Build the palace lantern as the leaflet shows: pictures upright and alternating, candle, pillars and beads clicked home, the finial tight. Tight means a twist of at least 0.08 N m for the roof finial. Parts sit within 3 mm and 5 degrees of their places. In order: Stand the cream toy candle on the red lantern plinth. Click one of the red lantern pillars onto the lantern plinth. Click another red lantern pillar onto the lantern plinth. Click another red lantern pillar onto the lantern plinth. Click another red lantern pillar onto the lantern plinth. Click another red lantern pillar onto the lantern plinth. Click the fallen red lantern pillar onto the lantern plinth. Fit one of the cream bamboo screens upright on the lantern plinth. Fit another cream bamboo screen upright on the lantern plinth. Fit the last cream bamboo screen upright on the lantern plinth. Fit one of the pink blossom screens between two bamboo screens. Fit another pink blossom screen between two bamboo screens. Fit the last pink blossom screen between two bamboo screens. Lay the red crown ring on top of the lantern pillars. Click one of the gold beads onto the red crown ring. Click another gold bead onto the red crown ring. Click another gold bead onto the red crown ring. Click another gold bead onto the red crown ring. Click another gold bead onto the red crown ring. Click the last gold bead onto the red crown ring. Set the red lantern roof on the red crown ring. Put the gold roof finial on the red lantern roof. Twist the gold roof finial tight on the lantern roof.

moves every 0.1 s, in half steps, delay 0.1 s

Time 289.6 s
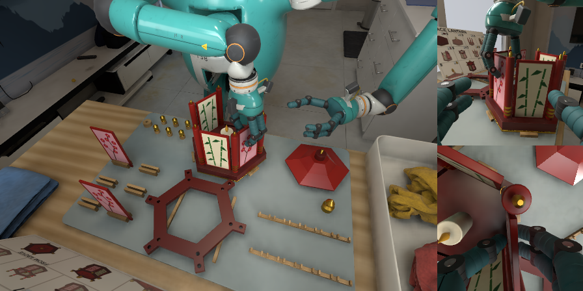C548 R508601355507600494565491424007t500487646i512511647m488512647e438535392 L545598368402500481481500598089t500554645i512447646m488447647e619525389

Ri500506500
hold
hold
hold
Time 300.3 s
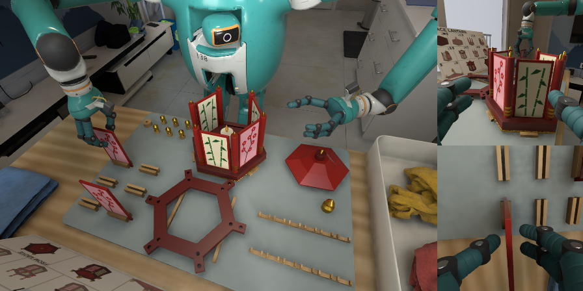C548 R411603361498600495468494405022t500480645i512519647m488519646e374531427 L545598368402500481481500598089t500554645i512447646m488447647e619525389

hold
hold
hold
Rt500505500i500495500m500496500
hold
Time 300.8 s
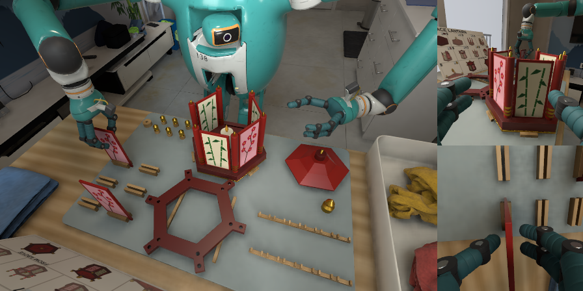C548 R411603361498600495468494405020t500481645i512518647m488518646e374531427 L545598368402500481481500598089t500554645i512447646m488447647e619525389

Rt500505500i500495500m500496500
Rt500505500i500494500m500495500
Rt500505500i500495500
Rt500505500i500494500m500495500
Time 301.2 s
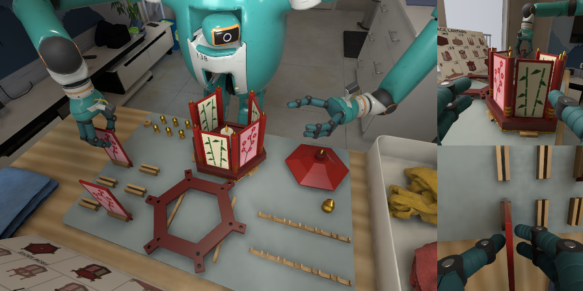C548 R411603361498600495468494405007t500488645i512511647m488513646e374531427 L545598368402500481481500598089t500554645i512447646m488447647e619525389

Rt500505500i500494500m500495500
Rt500505500i500494500m500495500
Rt500500499i500499499m500495500
Rt500506497i500494497m500496498
Rt500516491i500486493m500489494
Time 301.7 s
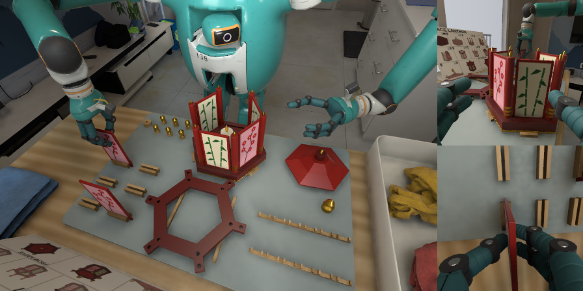C548 R411603361498600495468494406002t500489646i512509648m488509647e374531427 L545598368402500481481500598089t500554645i512447646m488447647e619525389

Rt500526486i500480490m500483491
Rt500527484i500478489m500481490
hold
hold
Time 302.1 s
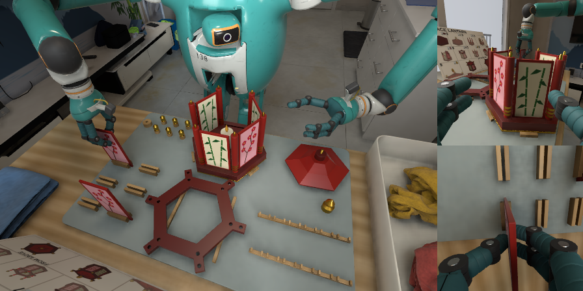C548 R411603361498600495468494406000t500492645i512508647m488508646e374531427 L545598368402500481481500598089t500554645i512447646m488447647e619525389

R500494500
R500484500t500525485
R500468500
R500452500
R500430500
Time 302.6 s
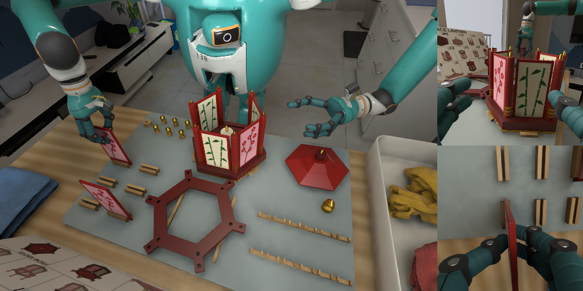C548 R411599361498600494468494406000t500492645i512508647m488508646e374528428 L545598368402500481481500598089t500554645i512447646m488447647e619525389

R500408498
R500396498e506450506
R500392498
R510400504
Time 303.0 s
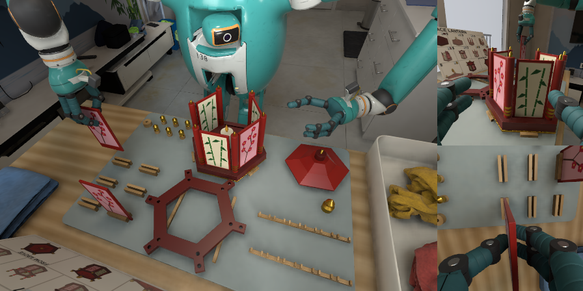C548 R411578361498600494468494405000t500492645i512507647m488508646e375518429 L545598368402500481481500598089t500554645i512447646m488447647e619525389

R528412510
R552432517
R580454525
R596470531500500500500e528470478
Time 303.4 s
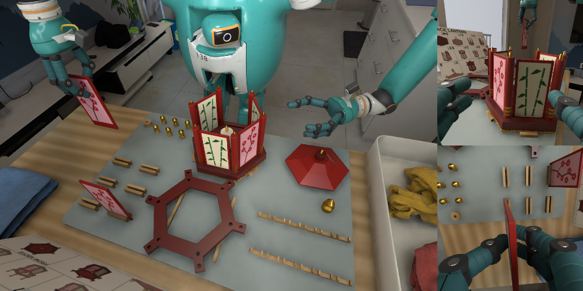C548 R419561364498600494468494405000t500492645i512507647m488508646e378512427 L545598368402500481481500598089t500554645i512447646m488447647e619525389

R600472531
R598470531
R598470531
R598474533500502498500
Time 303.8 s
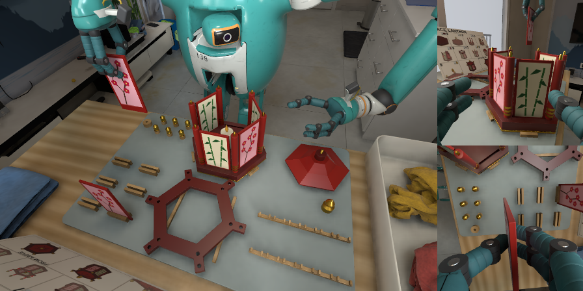C548 R438556370497600494468493406000t500492645i512507647m488508646e384507422 L545598368402500481481500598089t500554645i512447646m488447647e619525389

R598482533
R600490535500500500500
R602498535e562474465
R604502535
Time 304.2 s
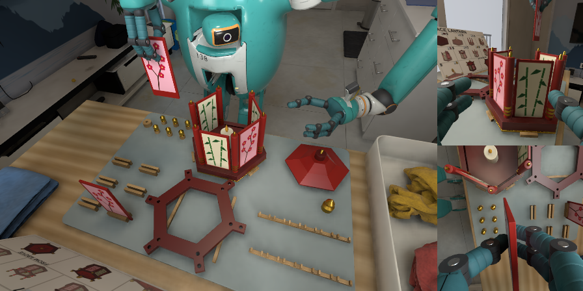C548 R459552377497600494467493406000t500492645i512507647m488508646e395502415 L545598368402500481481500598089t500554645i512447646m488447647e619525389

R602502533
R602502533
R600502533
R598504533
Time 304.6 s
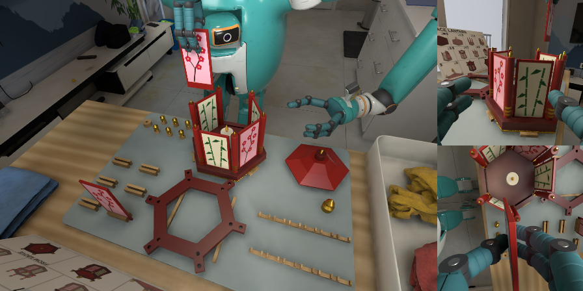C548 R484552385497600494467493406000t500492645i512507647m488508646e416496406 L545598368402500481481500598089t500554645i512447646m488447647e619525389

R594506531498502498500
R572508521
R538514512
R512514504
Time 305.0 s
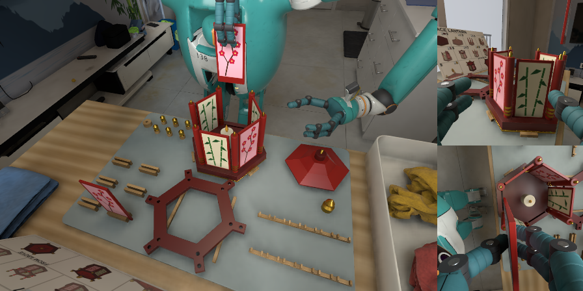C548 R502554391497600493466493406000t500492645i512507647m488508646e429495403 L545598368402500481481500598089t500554645i512447646m488447647e619525389

R500510500
R500506500
R500502500
hold
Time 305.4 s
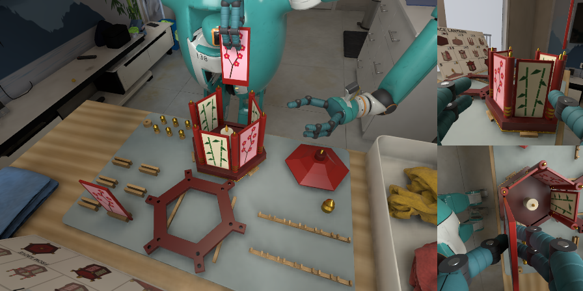C548 R503556391498600493466493406000t500492645i512507647m488508646e429496402 L545598368402500481481500598089t500554645i512447646m488447647e619525389

hold
hold
R498504500e500494502
R498512500500500502500
R496528500498500502500
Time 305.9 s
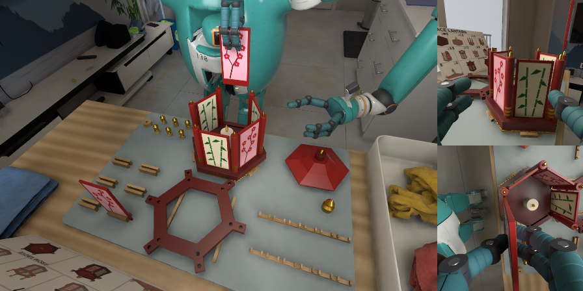C548 R502556391498600493466493406000t500492645i512507647m488508646e429495403 L545598368402500481481500598089t500554645i512447646m488447647e619525389

R498542500
R498564502
R500576502
R500580500
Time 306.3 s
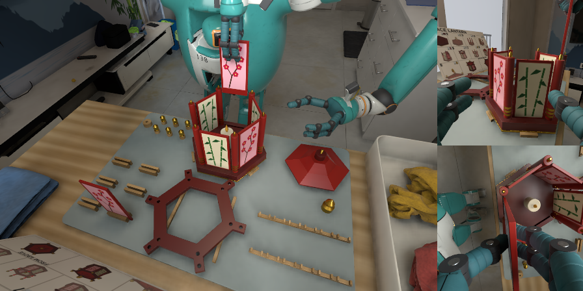C548 R502565391497600492466492406000t500492645i512507647m488508646e429499400 L545597368402500481481500598089t500554645i512447646m488447647e619526389

R500578500
R498578500
R498574500
R500562502
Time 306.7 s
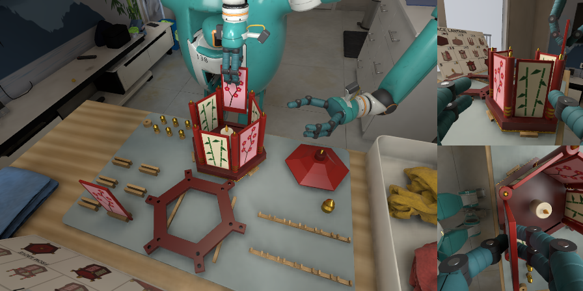C548 R502584391497600492466492406000t500492645i512507647m488508646e431510396 L545598368402500481481500598089t500554645i512447646m488447647e619526389

R500546500e506518496
R500532500
R500520500
R500516500
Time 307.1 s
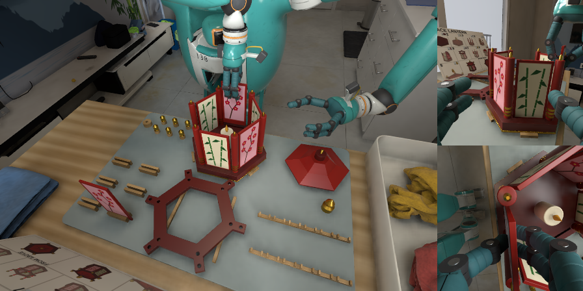C548 R502594392497600492467492406000t500492645i512507647m488508646e432514395 L545597368402500481481500598089t500554645i512447646m488447647e619525389

R500508498
hold
Rt500524486m500480490
hold
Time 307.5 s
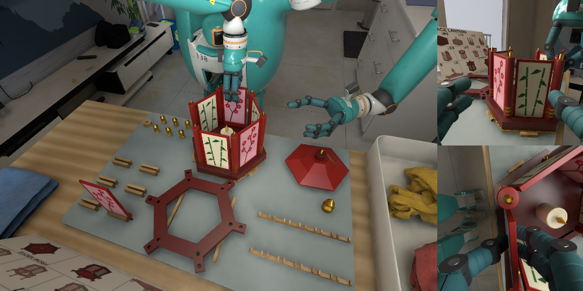C548 R502595391497600492466492406000t500492645i512507647m488508646e432514395 L545598368402500481481500598089t500554645i512447646m488447647e619525389

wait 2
R500500500
R500504500
R502506500
hold
R500502500
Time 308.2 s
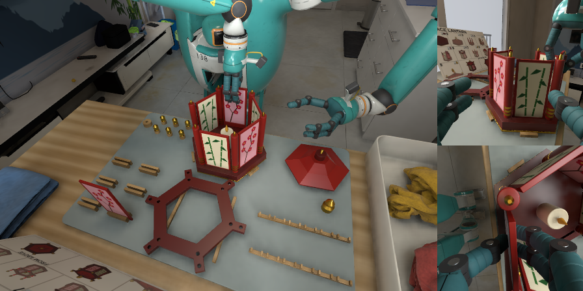C548 R502596391497600492466492406000t500492645i512507647m488508646e432515394 L545598368402500481481500598089t500554645i512447646m488447647e619525389

R500504500
R500506500
R500506500
R500506500
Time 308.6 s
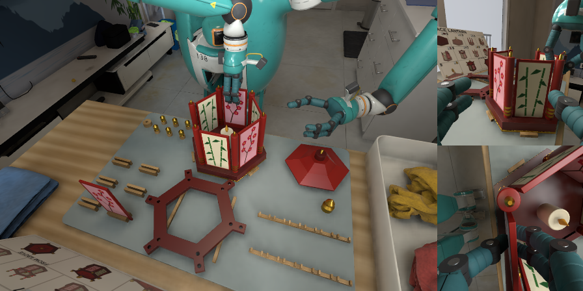C548 R502597391497600492466492406000t500492645i512507647m488508646e433515394 L545598368402500481481500598089t500554645i512447646m488447647e619525389

R500508502
R500510500
R500510500
R500508500
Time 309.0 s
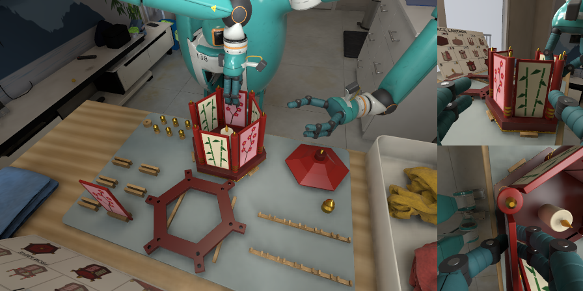C548 R502599391497600492466492406000t500492645i512507647m488508646e433517394 L545598368402500481481500598089t500554645i512447646m488447647e619525389

R500506500
R500504500
R500504500
hold
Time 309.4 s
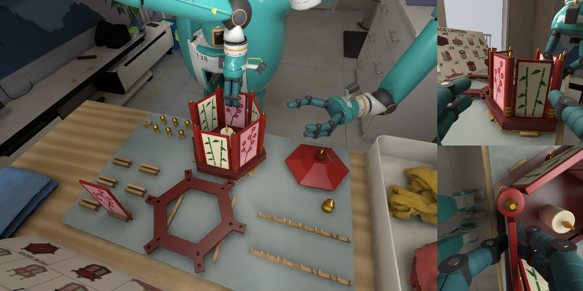C548 R502600391497600492466492406000t500492645i512507647m488508646e433517394 L545598368402500481481500598089t500554645i512447646m488447647e619525389

R500500500
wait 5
Rt500522488i500480490m500482490
Rt500510495i500491496m500491496
Rt500499500i500501500m500501500
Rt500498500i500502500m500502500
Rt500498500i500502500m500502500
hold
